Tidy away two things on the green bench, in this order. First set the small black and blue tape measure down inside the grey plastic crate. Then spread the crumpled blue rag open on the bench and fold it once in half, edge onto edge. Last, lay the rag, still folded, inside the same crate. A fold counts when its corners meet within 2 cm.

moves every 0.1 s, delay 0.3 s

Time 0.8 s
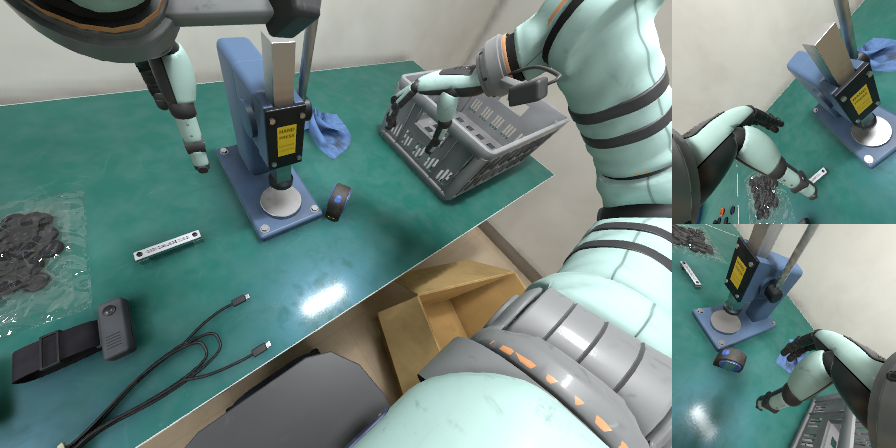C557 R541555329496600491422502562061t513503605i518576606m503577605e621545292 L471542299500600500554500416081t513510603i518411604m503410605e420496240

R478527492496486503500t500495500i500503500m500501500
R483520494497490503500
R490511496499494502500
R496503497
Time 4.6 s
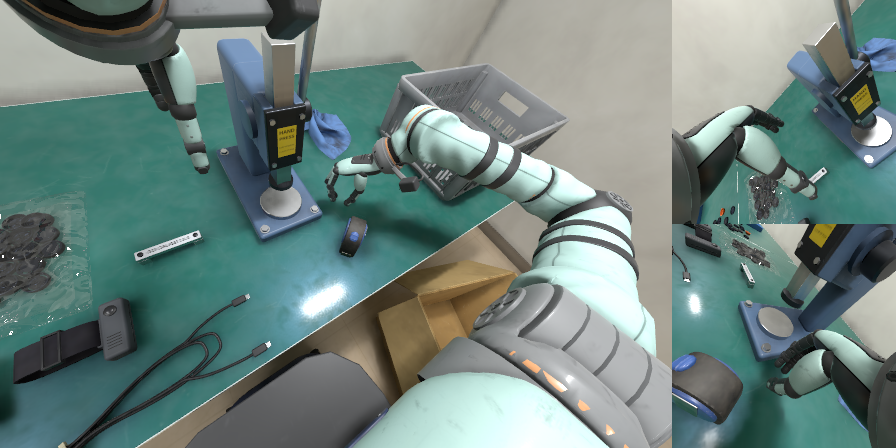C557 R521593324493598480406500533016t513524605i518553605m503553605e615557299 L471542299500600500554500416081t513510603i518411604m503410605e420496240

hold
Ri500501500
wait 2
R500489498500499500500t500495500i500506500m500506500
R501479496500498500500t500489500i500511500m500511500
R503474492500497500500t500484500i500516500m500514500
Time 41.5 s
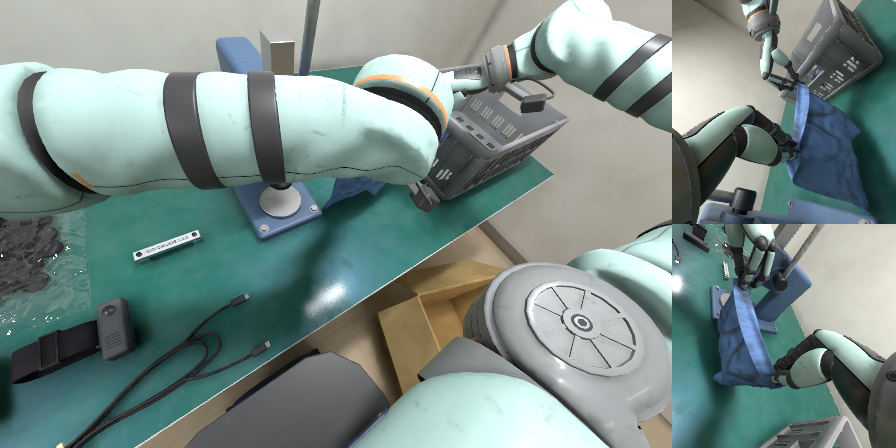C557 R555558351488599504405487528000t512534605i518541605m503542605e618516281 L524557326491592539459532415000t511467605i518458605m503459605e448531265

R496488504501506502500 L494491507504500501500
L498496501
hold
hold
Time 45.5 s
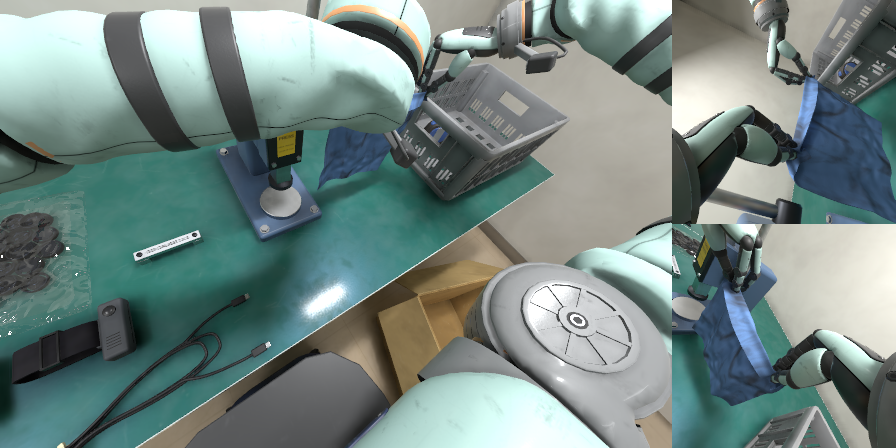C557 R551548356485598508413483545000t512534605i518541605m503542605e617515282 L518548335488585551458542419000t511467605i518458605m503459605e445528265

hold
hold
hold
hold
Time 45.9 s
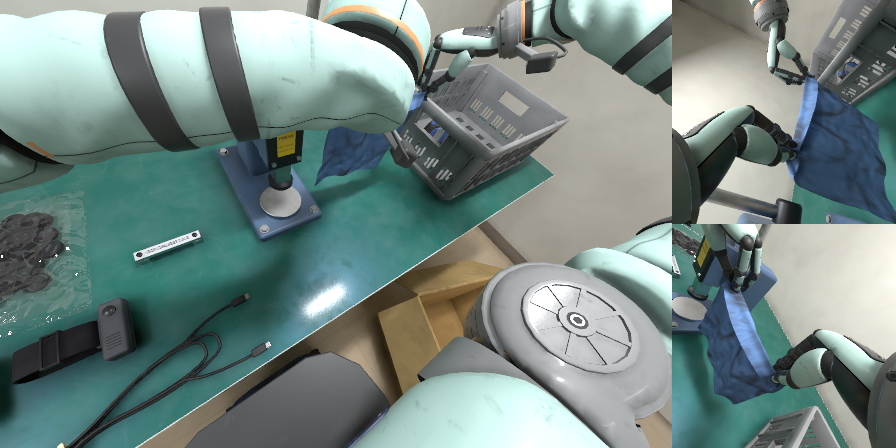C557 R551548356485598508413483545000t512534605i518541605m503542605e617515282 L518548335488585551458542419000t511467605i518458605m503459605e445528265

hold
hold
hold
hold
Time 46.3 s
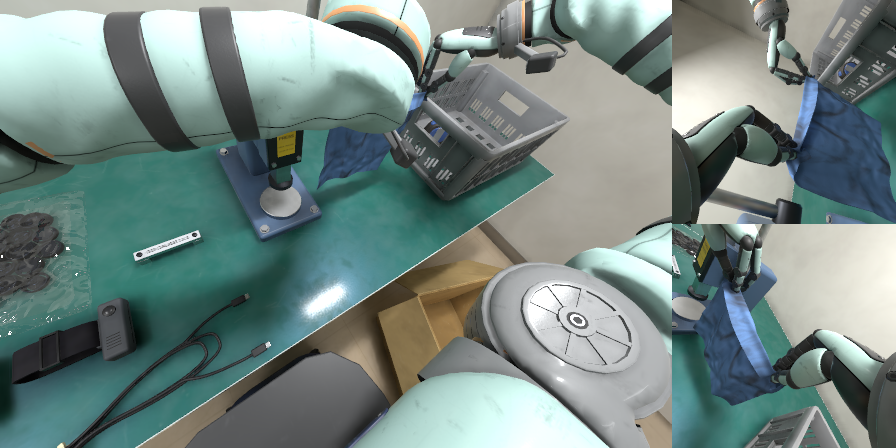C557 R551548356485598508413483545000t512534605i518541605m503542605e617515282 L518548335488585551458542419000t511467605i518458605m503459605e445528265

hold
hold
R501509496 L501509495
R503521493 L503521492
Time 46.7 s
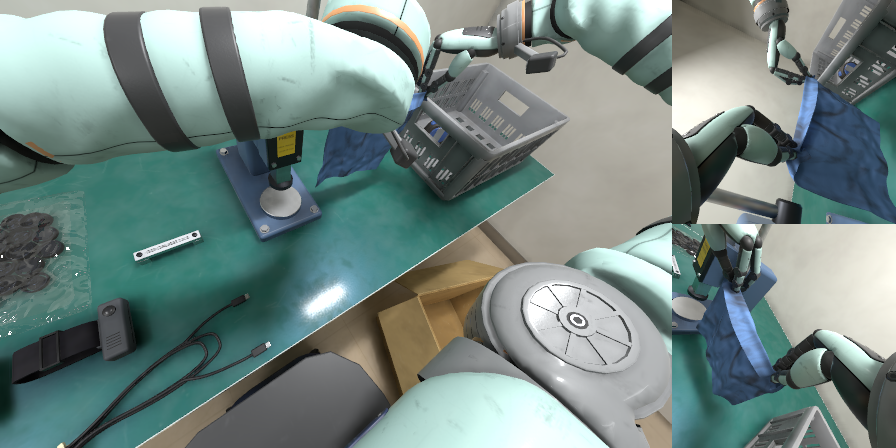C557 R551548356485598508413483545000t512534605i518541605m503542605e617515282 L518548335488585551458542419000t511467605i518458605m503459605e445528265

R505527491 L504527490
R507529489499501499500 L506529488499501500500
R510532483 L508533483495501500500
R512535477499502498500 L511536478492501499500e502516501
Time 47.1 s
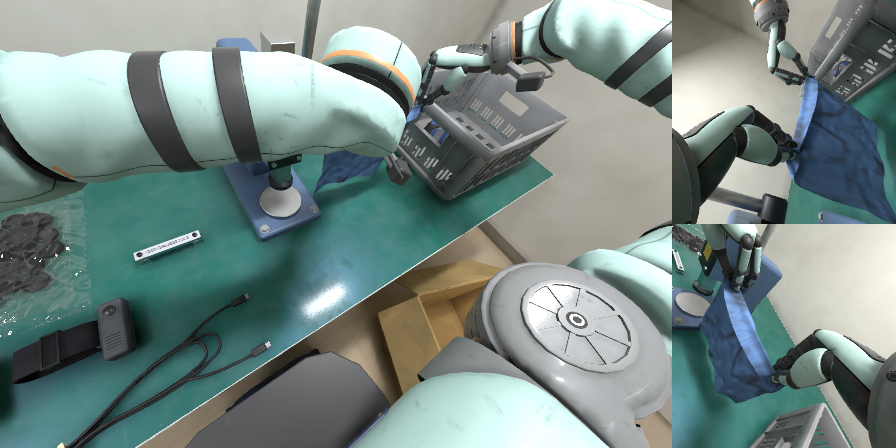C557 R552556354485598508413482545000t512534605i518541605m503542605e619515279 L519556333488585551458542419000t511467605i518458605m503459605e444533265

R514537472498504497500 L514537473490502498500e505516501
R516538470498504497500 L515538471488503498500e506518501
R516538470497504496500 L515538471487503498500e507519501
R516537470497504496500 L516537471487502498500e507519500
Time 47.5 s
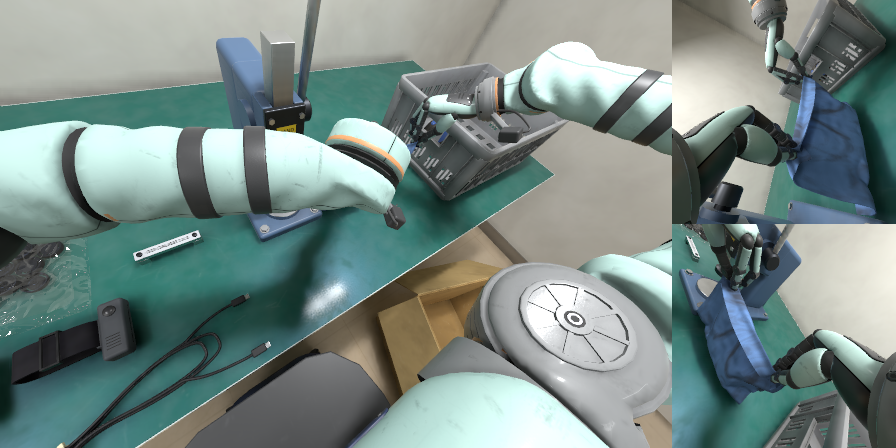C557 R557570347487599507414485548000t512534605i518541605m503542605e620514274 L523570325490589544457536417000t511467605i518458605m503459605e445538266

R516531471498504496500 L515531472487502498500e509516500
R517525472498504496500 L515525472487503498500e509511500
R517522472497504496500 L516523472486503498500e510501501
R517520472497504496500 L516520473486503498500e510504500
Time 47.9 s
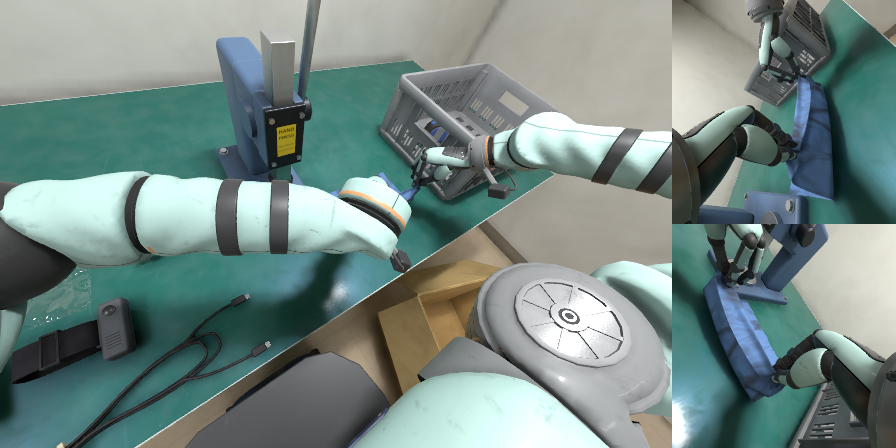C557 R564587334492600504416491554000t512534605i518541605m503542605e621512266 L531587313495596526455521413000t511466605i518458605m503459605e448546266

R515517474498503497500 L515517475488503498500e509516498
R514514477498502497500 L513514478491502498500e508527496
R512510482e494489501 L510511481495501499500e508529495
R509507486499501499500t505533482e491484508 L508507485t506468482i496522488m501510494e507525495
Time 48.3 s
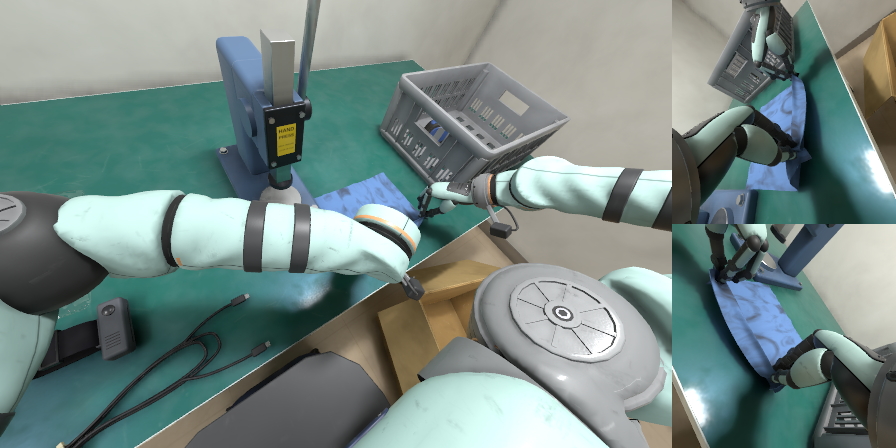C557 R572598322498600502420497559000t512534605i518541605m503542605e621510259 L538598301498600507452505413000t511466605i518458605m503459605e453549266

R505503492t504522489i498488494m500496497e494490508 L504503492t504478489i498513493m500503497e504515497
Rt502500498i499506500m500510500e498497505 L501500496t502500498i499493500m500489500
R501498500t501484500i500519500m500516500 Lt501516500i500482500m500481501
Rt501480500i500519500m501514500 Lt502520500i500482500m501484500
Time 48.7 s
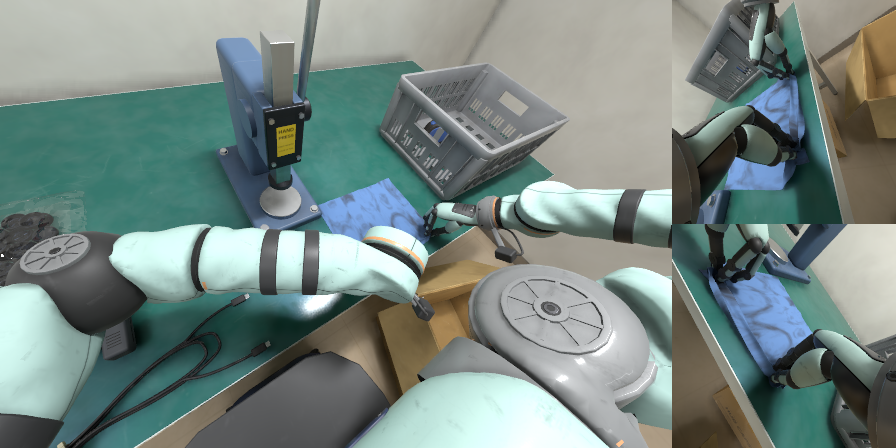C557 R576603315500600500421500561000t512534605i518541605m503542605e619506258 L542603294500600500451500413000t511466605i519458605m503459605e456560265

Rt501482500i500517499m500513500 Li500484499m501487500
Rt500492500i500507500m500507500 Lt500508500i500493500m500494500
Rt500498500i500502500 Lt500502500i500498500
hold
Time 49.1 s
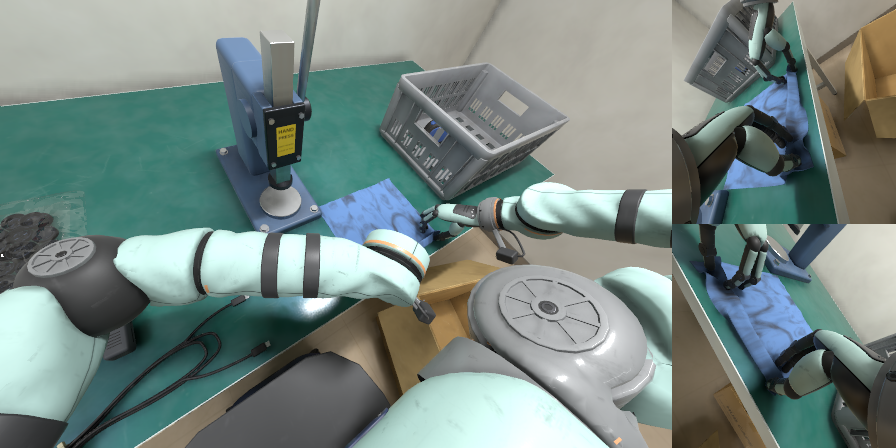C557 R576603315500600500421500561025t513520605i518559606m504557605e618505258 L542603293500600500451500413026t513480604i518442606m503442605e457561264

Ri500499500
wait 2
R499495499500494500500e499498504 L498486500e497482504
R499491500500488500500e498497505 L495475501500498499500e495471506
R498489500500487500500 L489474505500492499500e494475504
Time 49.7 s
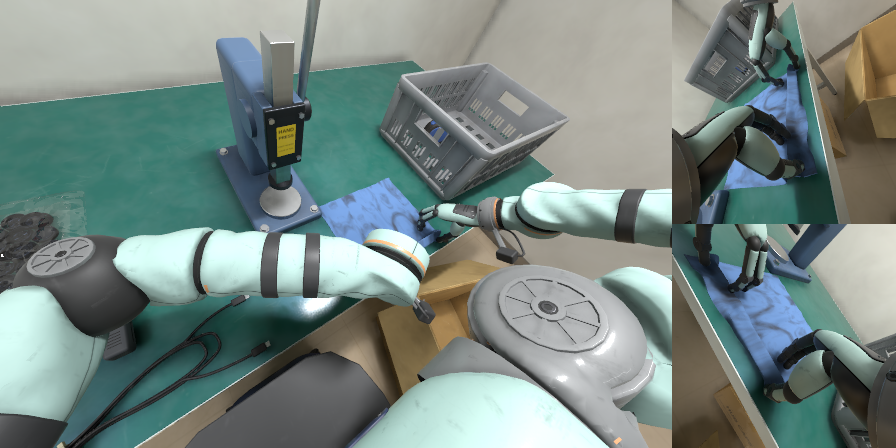C557 R576603315500600500421500561034t513516604i518562605m503562605e618505258 L542603293500600500451500413034t513484604i518438605m503437605e457561264

R496489499500487500500 L484479508500486500500e495476503
R490491496500489500500 L483485510500483500500e496479502
R484494492500492500500 L482490511500482500500
R481501490e502504505 L482492511500482500500e498494500
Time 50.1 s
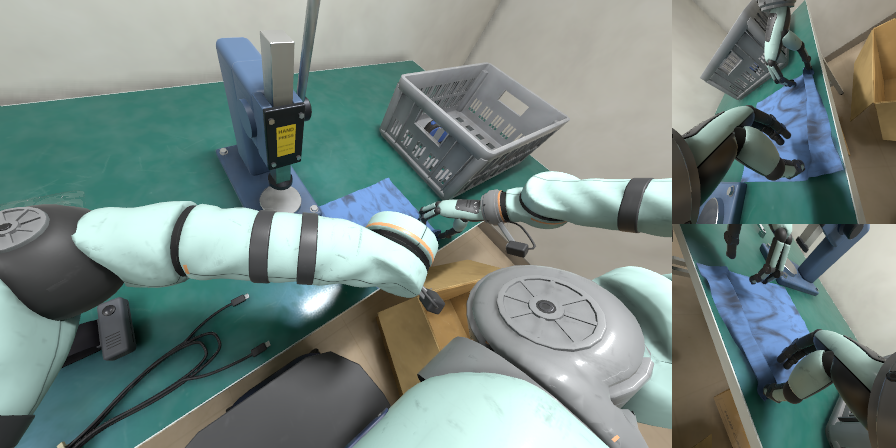C557 R576600315500600500412500547034t513516605i518562605m503562605e618504259 L539594295501600500458500409034t513484604i518438605m503437605e455552266

R482508490e504508508 L482493510500482500500e499497500
R489511494 L484493509500483501500e500495500
R497511497 L487494508500486501500
R500506499 L493496504500492500500
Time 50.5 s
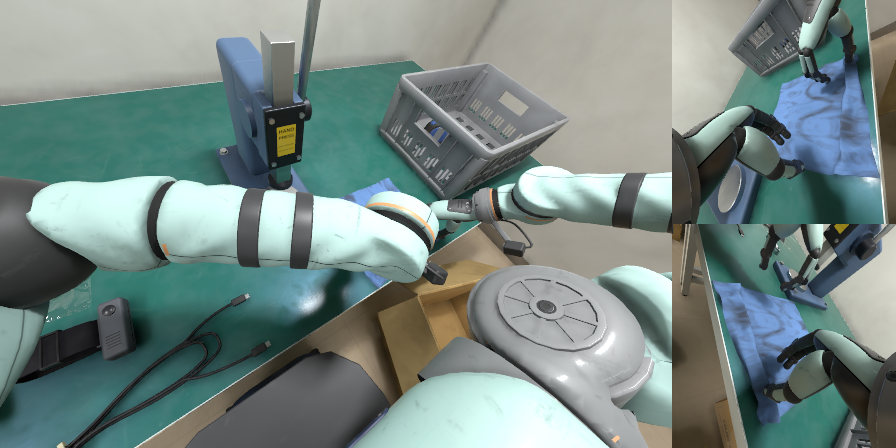C557 R569599312501600500408501538034t513516604i518562605m503562605e618504260 L531590300501600500484500401034t513484604i518438605m503437605e453545267

L497498500
R500500499
hold
Rt500501500
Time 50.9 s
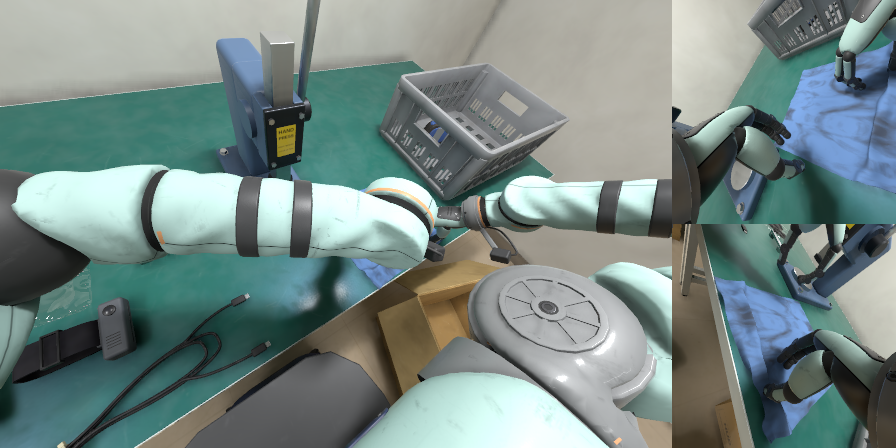C557 R567603312500600500408501538034t513516604i518562605m503562605e619507264 L527589304501600500501500400034t513484604i518438605m503437605e452543267

Rt500498500i500503500m500503500
R500500500501502501500 L500498499
R499500501501505501500t500497500i500504500m500504500e502504502
R498500502500506500500t500495500i500505500m500505500
R498501502500506500500t500495500m500503500
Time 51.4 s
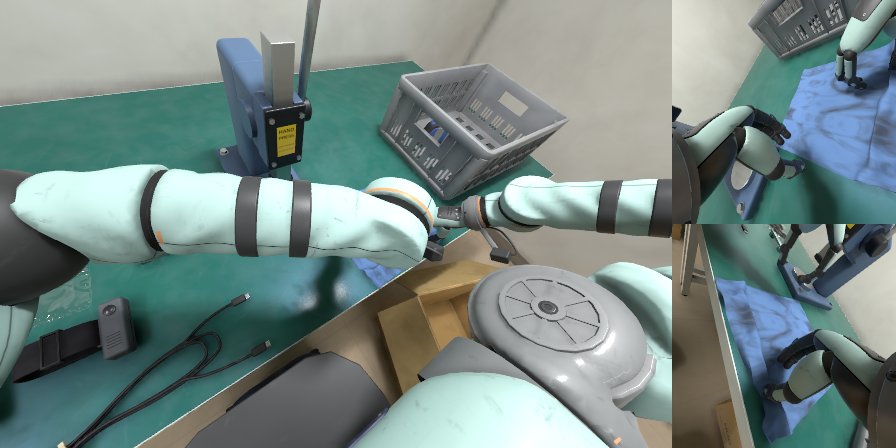C557 R567603312500600500408500539035t513516604i518563605m503563605e619507263 L527589304501600500501500400034t513484604i518438605m503437605e452543267

R498501502501506500500t500494500i500504500m500504500e500502503
R498501501501506501500t500494500
R499501501500506501500t500493500i500506500m500506500
R499501502500506500500t500494500
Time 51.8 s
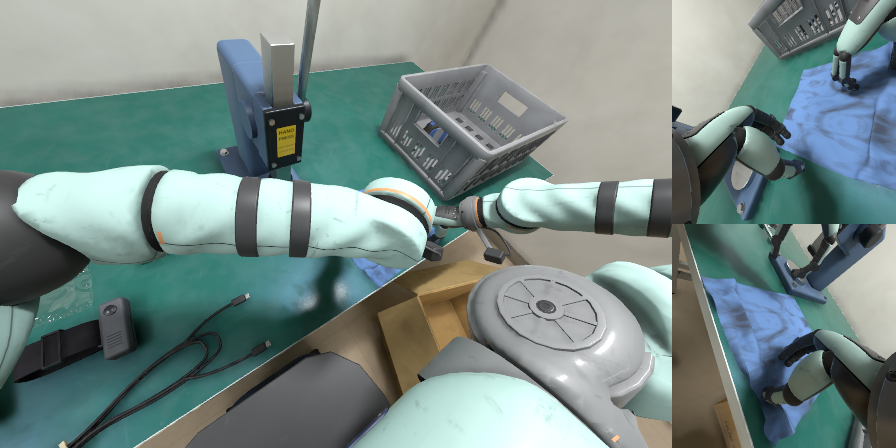C557 R567604313500600500412500547043t513511604i518567605m503567605e618506264 L526589304501600500501500400034t513484604i518438605m503437605e452543267

Rt500494500i500504500m500505501
R500499500m500503501
R501490501
R502480505t500503500i500498500m500499500
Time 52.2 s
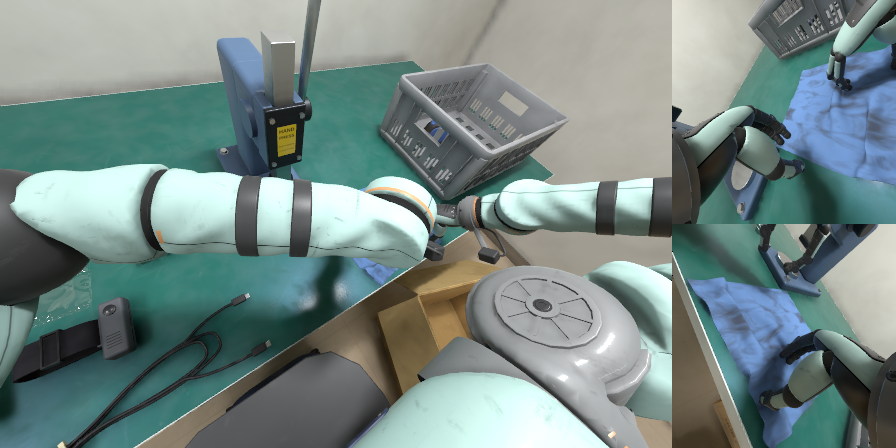C557 R566603314500600500416500554054t512506604i518572605m503572605e618505265 L527589304501600500501500400034t513484604i518438605m503437605e453543267

R505475515500504500500t500510500i500491500m500491500e501498489
R508475525500509500500t501508500i500496500m500498499e501500496
R511478531500513501500t501520498i499488499m500494499
R511482533501514501500t500503500i500497500m500496500
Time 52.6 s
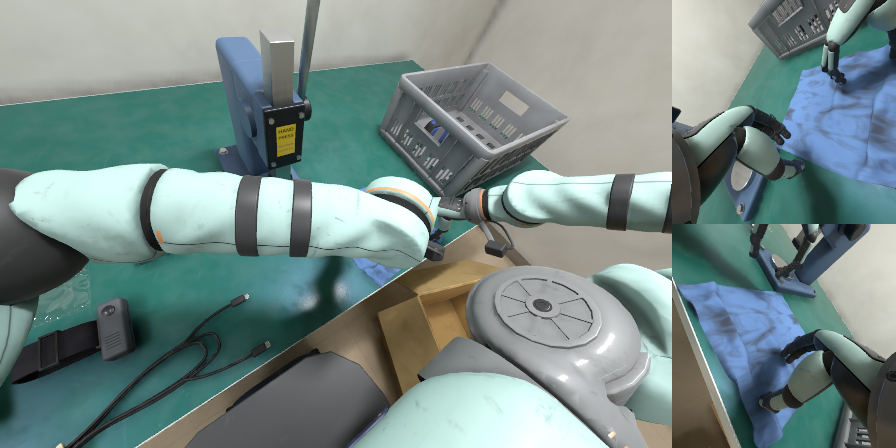C557 R567598316500600500416500555055t512505604i518572605m503573605e617504262 L527589303501600500501500400034t513484604i518438605m503437605e452543267

R509487526501512500500t500502500i500497500e495495512
R506490518501509499500t500500501i500498500m500499500e496497510
R503494508t501513498i500491499m500497499e498498507
R501497501t500499500i500500501m500498500e499500504
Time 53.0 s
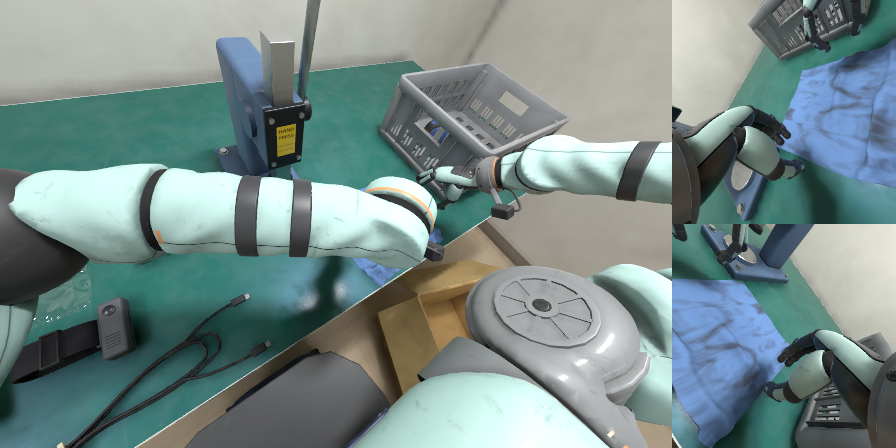C557 R571590329499600500428499569034t513518604i517563605m503566605e616502262 L527589303501600500501500400034t513484604i518438605m503437605e452543267

Ri500503500e500500503
hold
Ri500502500
Le502511500
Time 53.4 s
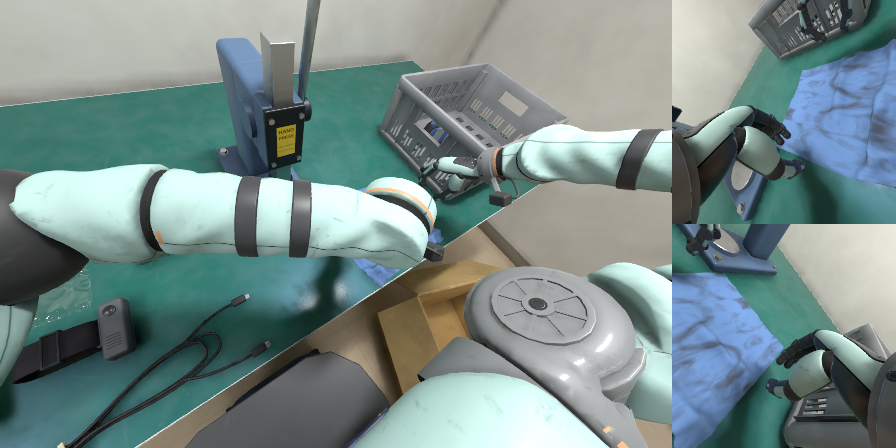C557 R572588333500600500432500573028t513521604i518560605m504563605e615501264 L527589303501600500501500400034t513484604i518438605m503437605e452543267

Le502520499
R499500499t500503500i500497500m500497500 L501501499t500497500i500502500m500503500e503521499
R495509497500499500500t500504500m500499500 L505509500500499501500t500494499i500504499m500502499e507512499
R491518496499497500500t501514498i500491498m500496499 L508517502t500498500i500502500m500502500e511511499
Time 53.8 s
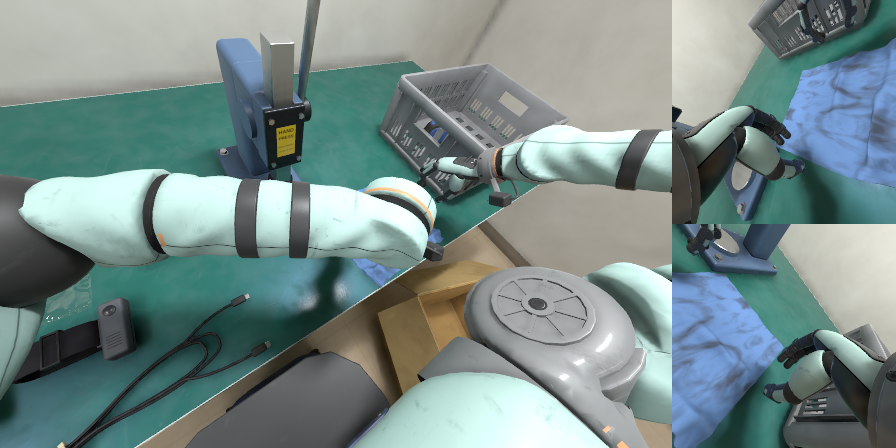C557 R572589333500600501432500573035t513516604i518563605m504563605e615501264 L526589304501600500501500400034t513484604i518438605m503437605e452545267

R490523496499497501500t500502500i500498500m500499500 L508522502501499500500t500494499i500504499m500502499e510520497
R492524496500498500500t501508498i500493498m500496499 L506524501501499500500t500502500i500499500m500499500e508526496
R496521497t499494501i500503501m500500501 L503520500t500496500i500503500m500501500e505515497
R498516498 L500515498t500503501i500498501m500500501e502507499
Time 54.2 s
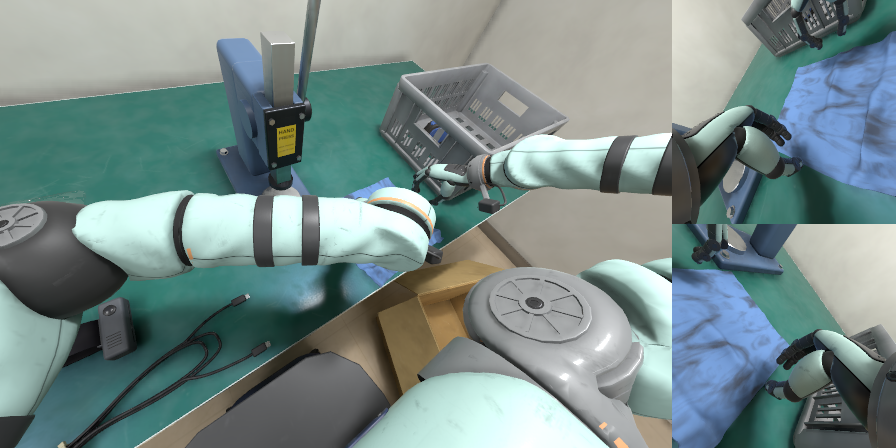C557 R570594332500600500430500571023t513523603i518557605m504560605e615502268 L529595305500600499502499400028t513481604i518440605m503440605e455551266

R499508498 L499507498
hold
Rm500501500
hold
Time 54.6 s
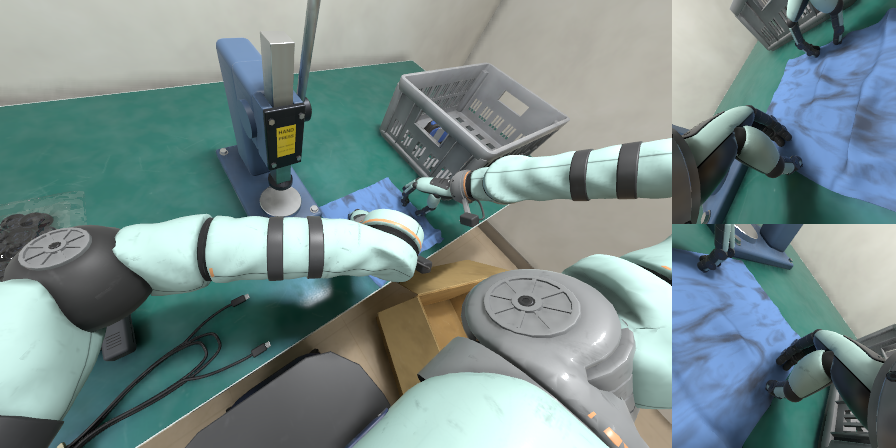C557 R568603332500600500429500571027t512520604i518559605m504560605e614505276 L530603305500600500502500400027t513480604i518441605m503440605e458558265

Ri500502500
hold
L500499499t500502500
Rt501499501m500501501 L500500499t500501500i500501500m500501500e501495501
Rt500504500i500496500m500496500 Lt500495500i500505500m500505500e501493501
Lt500496500i500505500
Rt500505500i500495500m500495500 Lt500496500i500506500m500505500
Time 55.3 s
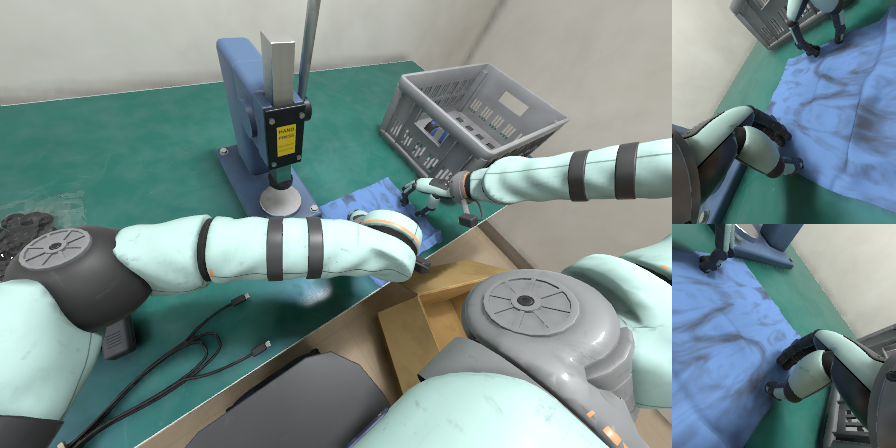C557 R568603332500600500429500571028t512519604i517560605m504560605e614505277 L530603305500600500502500400028t513481604i518440605m503440605e458558265

Rt500504500i500496500m500496500 Lt500496500i500506500m500505500
Rt500504500i500496500m500496500 Lt500496500i500506500m500505500
Rt500504500i500496500m500496500 Lt500496500i500506500m500506500
Rt500504500i500495500m500496500 Lt500496500i500506500m500506500
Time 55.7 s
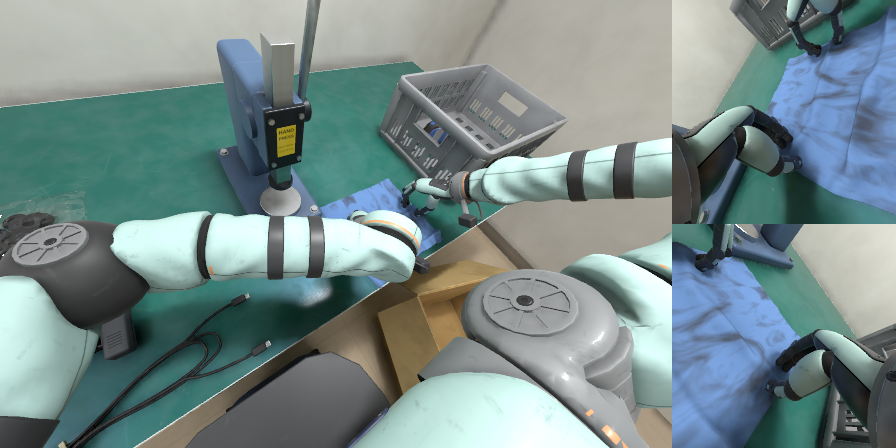C557 R568604332500600500429500571021t512522604i517556605m504556605e614505277 L530604305500600500503500400020t513478604i518445605m503445605e457557266

Rt500505500i500495500m500496500 Lt500496500i500507500m500506500
Rt500505500i500495500m500496500 Lt500495500i500507499m500506499
Rt500505500i500495500m500496500 Lt500495500i500508498m500506500
Rt500505500i500495500m500496500 Lt500495500i500507498m500506500
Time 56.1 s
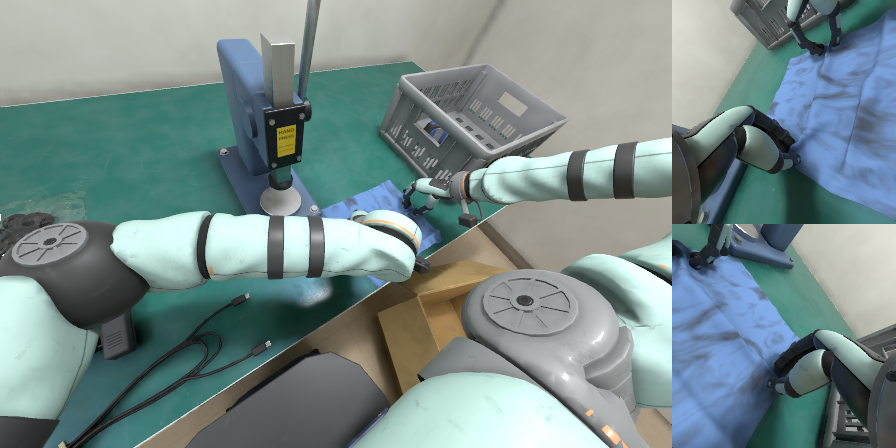C557 R568603332500600500429500571012t512526605i518551605m504551605e614505277 L530604305500600500503500400010t513474604i518452606m503451606e458557266

Rt500505500i500494500m500496500 Lt500495500m500506500
Rt500505500i500494499m500495500 Lt500493499m500502499
Rt500506500i500493498m500495500 Lt501489496i498508497m501505497
Rt500503500m500494500 Lt502476490i497516493m501509495
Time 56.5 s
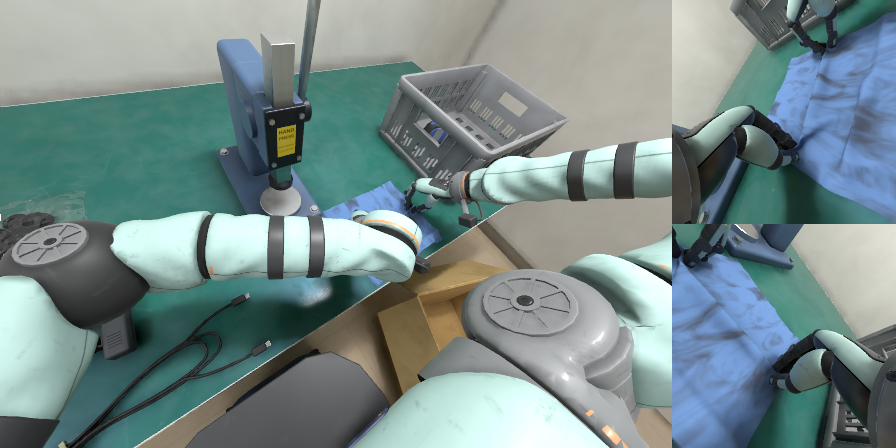C557 R568603332500600500429500571002t512531605i518546606m504546605e614505277 L530603305500600500503500400000t513470605i519457606m503457606e458557266

Rt500502499i499497499m500494499 Lt504466483i496522488m502514493
Rt501513496i498493498m500496498 Lt504465481i497523487
Rt502526489i498485493m501493495
Rt504536481i497478488m501490493
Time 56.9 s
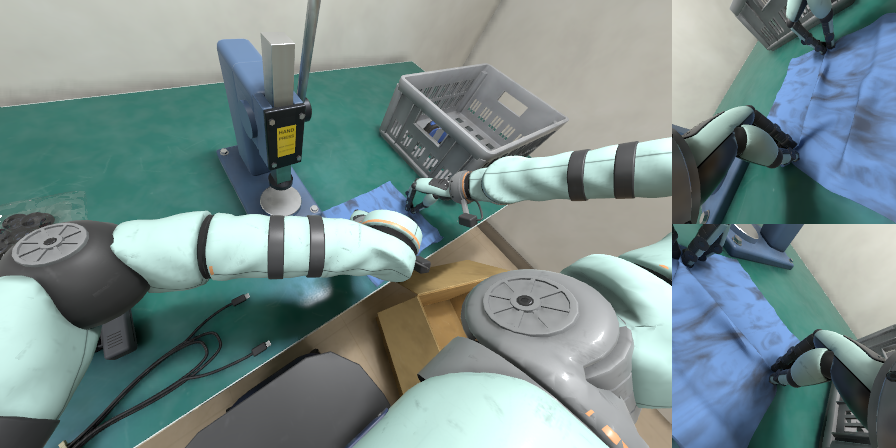C557 R568603332500600500429500570000t513532606i519544606m503543606e614505277 L530603305500600500502500400000t513470605i518458605m503458606e458557266

Rt505537480i498477487m501489493
R501500500
Rt505536481i497477488 Lm502513492
hold
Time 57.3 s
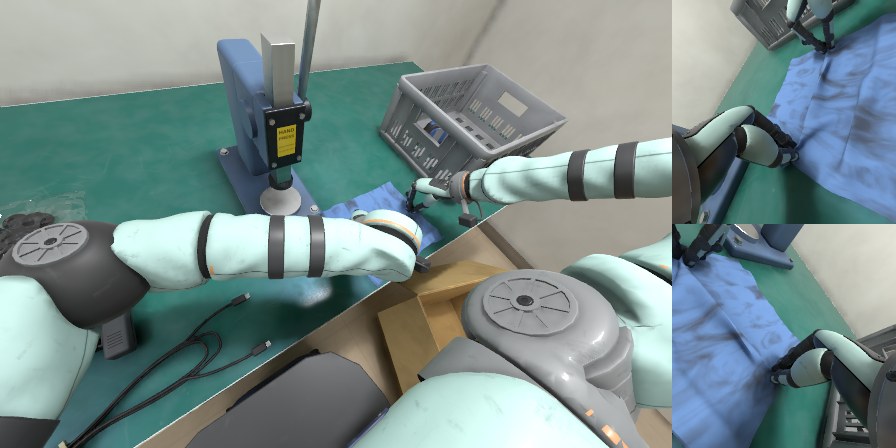C557 R568603332500600500429500570000t513533605i518543606m504542606e614505277 L530603305500600500503500400000t513469605i518458605m502460606e458556266

hold
hold
R500498500t505536481 L499499499
R500490504501500501500 L498490503502499499500e498489502
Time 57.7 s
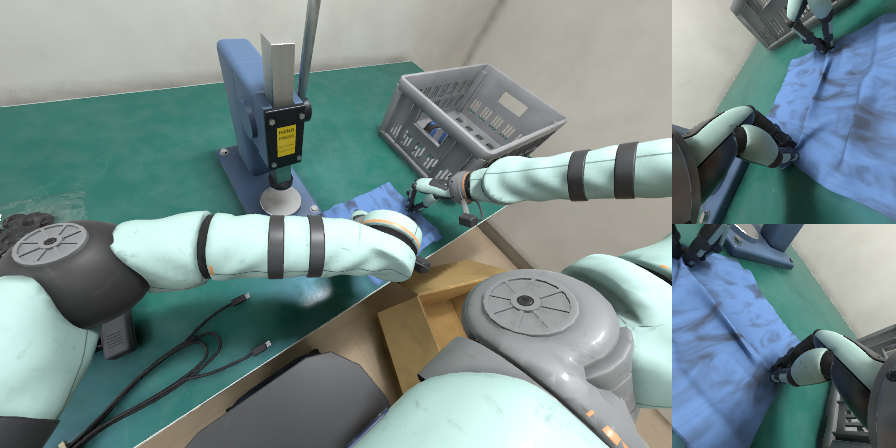C557 R568603332500600500429500570000t513535605i518543606m502542605e614505277 L530603305500600500502500400000t513469605i518458605m504460606e458556266

R498479508501501501500 L497479506505498498500e497477504
R497469510502502501500 L496469509507497497500e495476503
R495463513502502501500m502489494 L494463513508496496500e493479502
R493462518503502502500 L491464517510496495500e492479501
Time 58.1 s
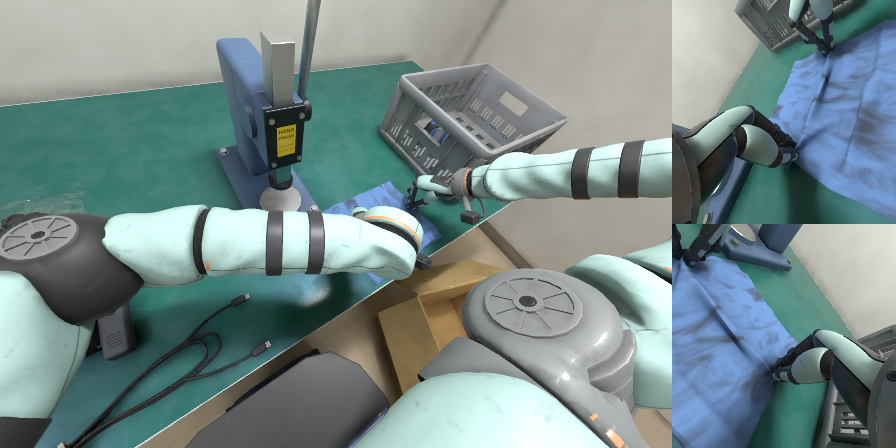C557 R567601333499600500429499571000t512537605i518542605m502542605e614505275 L530601306501600502504502400000t513469605i518458605m504460606e457554266

R491465521503503502500 L489467521511496495500e490477500
R490469524503503502500e498501507 L488470524511496495500e490482500
R489474525502503502500e499504511 L487474524510496495500
R491479521502502502500e498503512 L488480520508496496500
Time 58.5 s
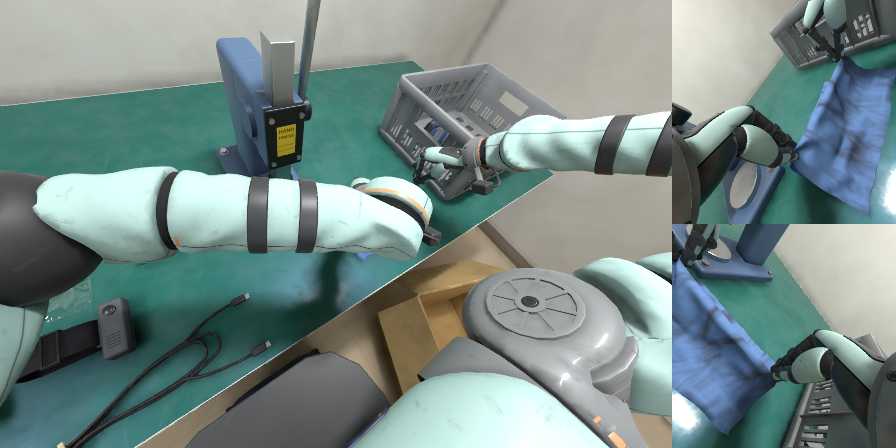C557 R565586340497600503432495573000t513537605i519542606m504542605e613501271 L527586314506599516510515402000t513469605i518458605m504460606e454544267

R494485514502502502500 L491485514507497497500
R496491506 L496492506
hold
L500498499
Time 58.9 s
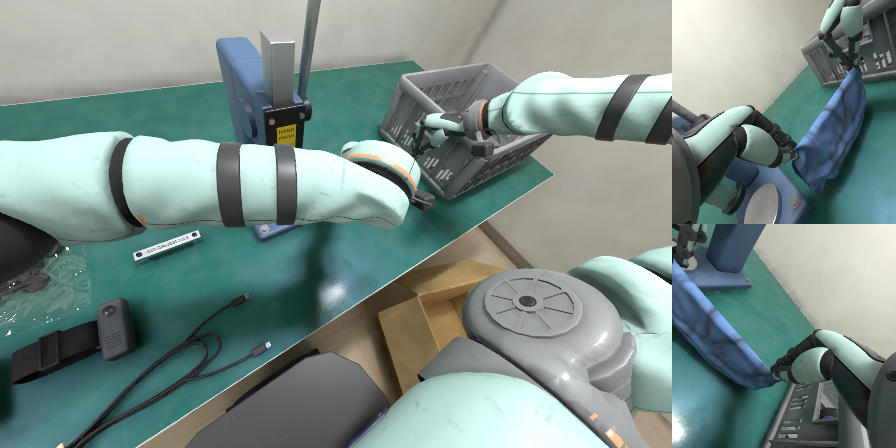C557 R561576350494600506435492575000t513537605i519542606m504542605e612501273 L522576324511595529517527405000t513469605i518458605m504463605e450538266

hold
hold
hold
hold
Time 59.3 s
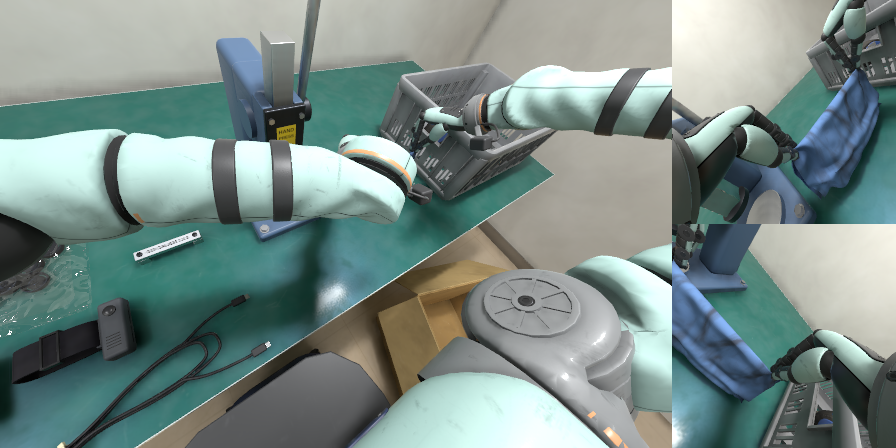C557 R560575351494600507435491576000t513537605i519542606m504542605e612501274 L522575326512594531518529406000t513469605i518458605m504463605e449538266

hold
hold
hold
hold
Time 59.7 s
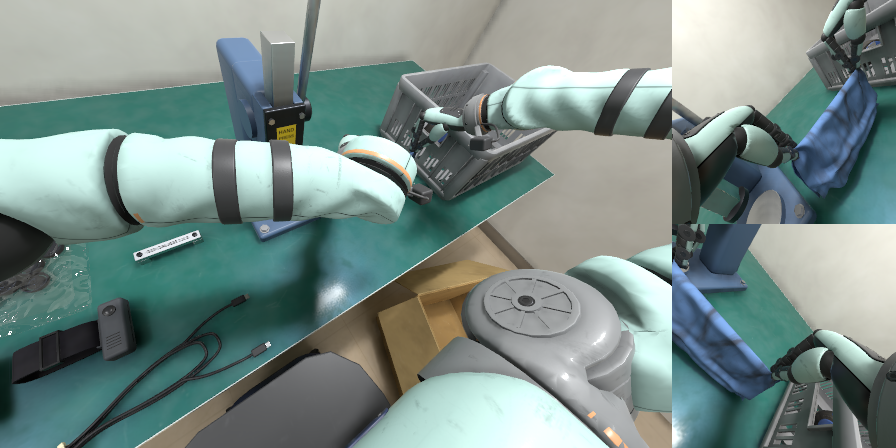C557 R560575351494600507435491576000t513537605i519542606m504542605e612501274 L522575326512594531518529406000t513469605i518458605m504463605e449538266

hold
hold
hold
hold
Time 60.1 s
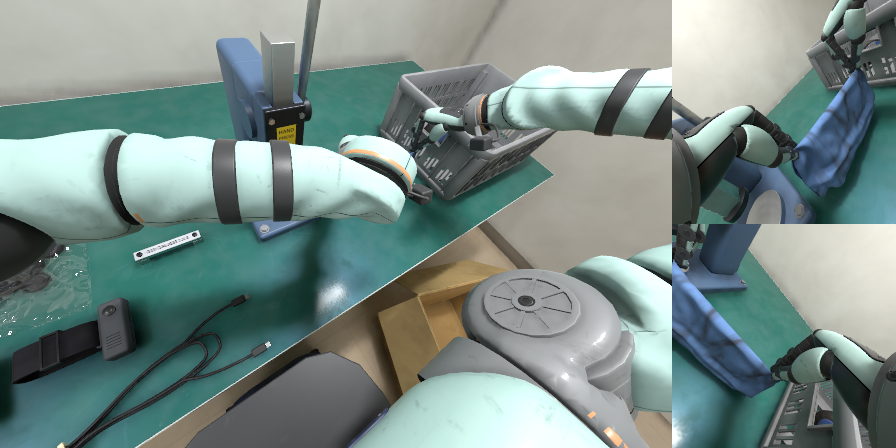C557 R560575351494600507435491576000t513537605i519542606m504542605e612501274 L522575326512594531518529406000t513469605i518458605m504463605e449538266

hold
hold
hold
hold
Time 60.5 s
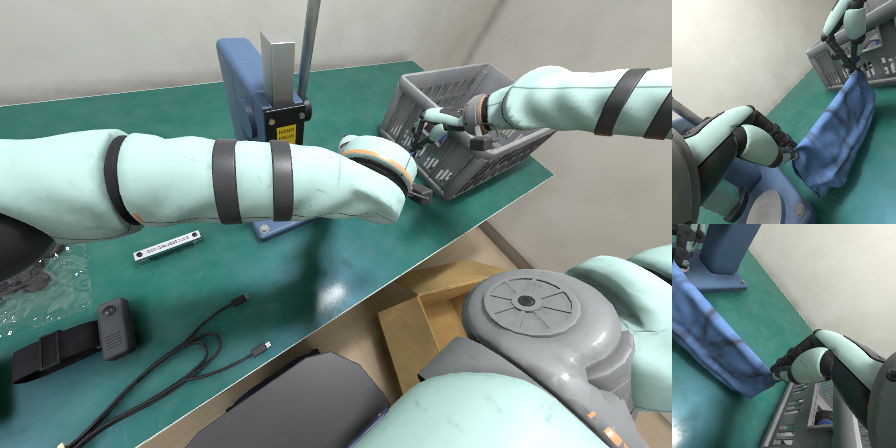C557 R560575351494600507435491576000t513537605i519542606m504542605e612501274 L522575326512594531518529406000t513469605i518458605m504463605e449538266

hold
R504505493 L503506492
R508513486 L508513485
R510517482 L510517482499500499500
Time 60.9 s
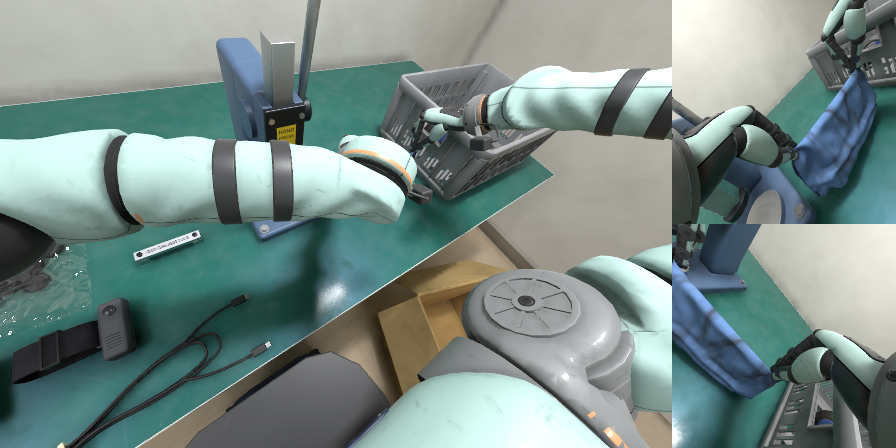C557 R560575351494600507435491576000t513537605i519542606m504542605e612501274 L522575326512594531518529406000t513469605i518458605m504463605e449538266

R511519480498499500500 L510518481498501497500
R511520480496498501500 L510519480496502495500
R511520479496498501500 L510521479493502494500
R512521478495498501500 L510521478492502494500
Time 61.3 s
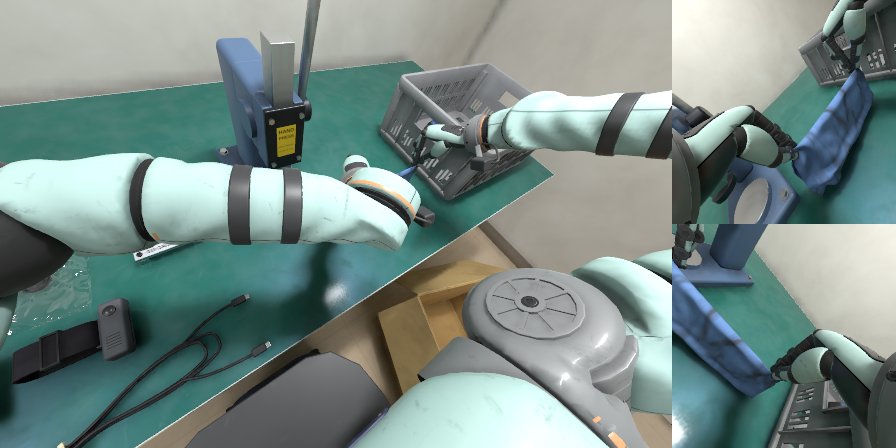C557 R563582345494600506435491576000t513537605i519542606m504542605e613501272 L525582320513594530518528406000t513469605i518458605m504463605e451541267

R512520478494498502500 L510520478493502493500
R512518477494498502500 L510518477493502493500e498513499
R513516475495498501500 L511516475492503493500
R513514474495497501500 L512514474493503493500e500508499
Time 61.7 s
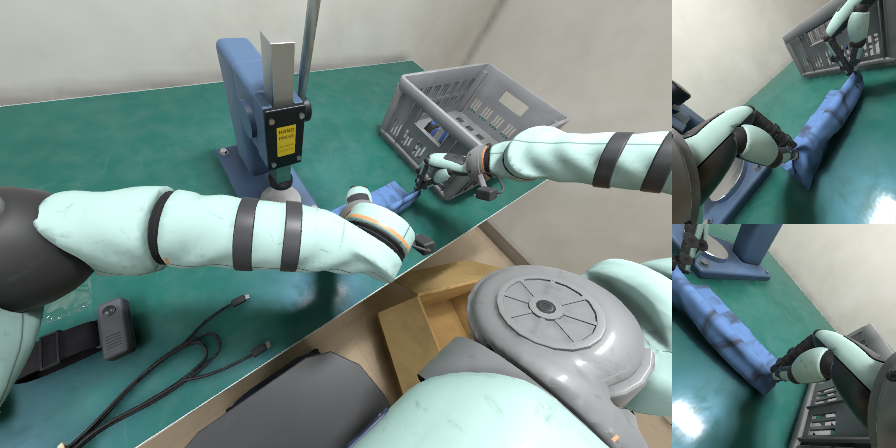C557 R568592336491600499433495574000t513537605i519542605m504542605e618506268 L530592311522595521517517403000t513469605i518458605m504463605e451548266

R513511474495497502500 L512511474493502494500e502496500
R512508476496499502500 L511509476495502495500e505489501
R511506478e500500489 L509506479497501497500
R509504482498499500500e494489498 L508504482e506510499
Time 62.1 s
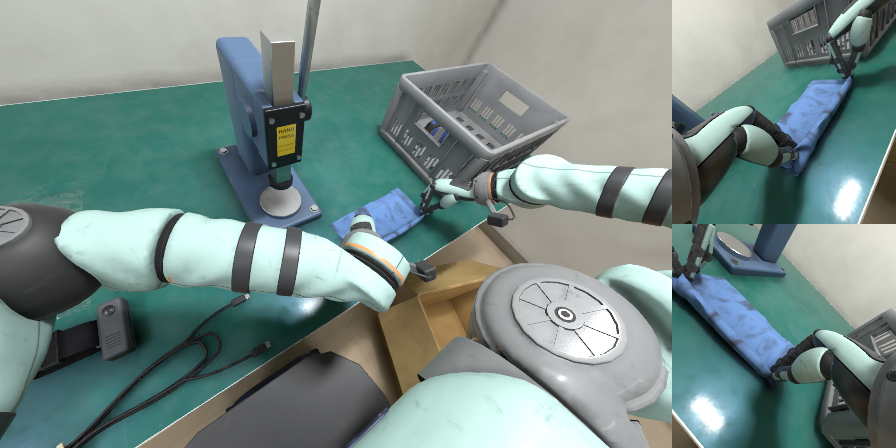C557 R574599326489599492430498572000t513537605i519542605m504542605e622512262 L536599300533594510514505401000t513469605i518458605m504463604e450553266

R507502486e492484505 L507502485e505518498
R504500492500500499500e494489506 L504500491t505467482m500504497e503513498
hold
Lt505469483
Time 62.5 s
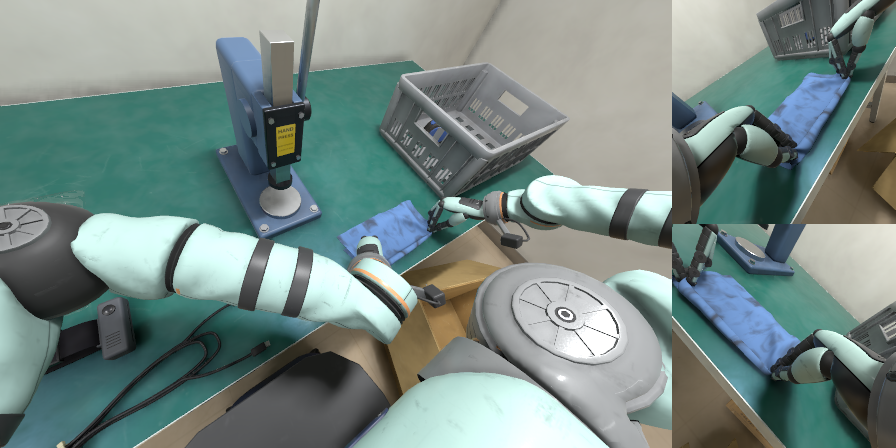C557 R578602317487598488430499571000t513537605i519542605m504542605e622511256 L540602292537593506514501401000t512467604i518458606m504468602e453552266

R500499499
hold
hold
hold
hold
